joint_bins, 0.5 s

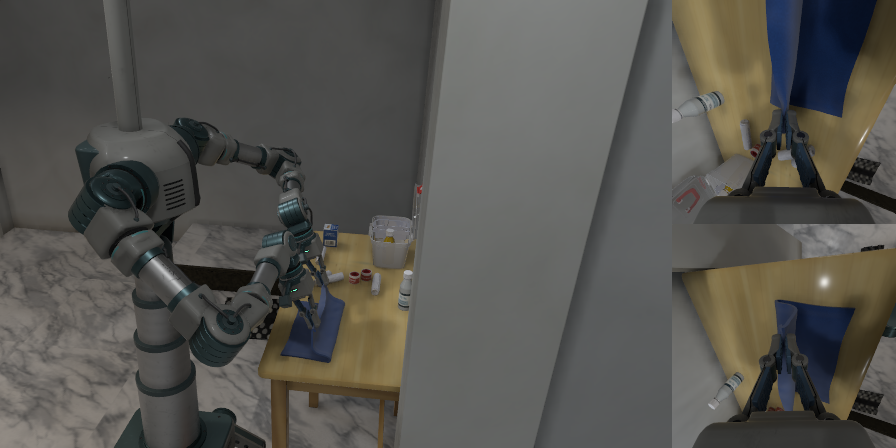R joints 55 25 -80 117 -145 97 -6, 424 -43 96, 39 -2 -92, -92 2 -39, 3. L joints 59 47 -85 127 39 -83 -10, 420 156 96, 40 -1 -92, -92 1 -40, 3. Torso joints 424. Base. Camera 583 -1177 909, -9 90 -43, 99 11 4

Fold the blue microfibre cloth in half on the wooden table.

137 127 64 146 89 119 184 0 97 134 103 149 58 128 157 0 127 128 128 128
